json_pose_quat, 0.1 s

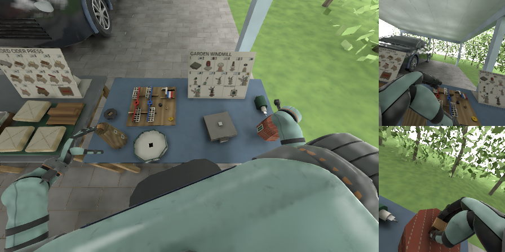R 212 -579 176, 35 -19 -92, -42 -91 2, 18, tips 13 23 104, 18 54 105, 4 54 105. L 358 242 276, 19 -86 -48, -98 -12 -18, 81, tips 13 10 103, 18 -89 104, 3 -89 105. Base. Head -20 60. Camera 72 -24 733, 44 -17 -88, -34 -94 1
{"right": {"position": [0.212, -0.579, 0.176], "rotation": [0.055, 0.956, -0.210, 0.197], "gripper": 0.018, "thumb": [0.013, 0.023, 0.104], "index": [0.018, 0.054, 0.105], "middle": [0.004, 0.054, 0.105]}, "left": {"position": [0.358, 0.242, 0.276], "rotation": [0.277, 0.613, -0.604, 0.427], "gripper": 0.081, "thumb": [0.013, 0.010, 0.103], "index": [0.018, -0.089, 0.104], "middle": [0.003, -0.089, 0.105]}, "base": [0.000, 0.000, 0.000], "head": [-0.349, 1.048]}

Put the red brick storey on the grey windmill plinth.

{"right": {"position": [0.218, -0.578, 0.188], "rotation": [0.038, 0.971, -0.135, 0.196], "gripper": 0.004, "thumb": [0.017, 0.049, 0.093], "index": [0.017, 0.036, 0.098], "middle": [0.004, 0.046, 0.102]}, "left": {"position": [0.357, 0.242, 0.276]}}
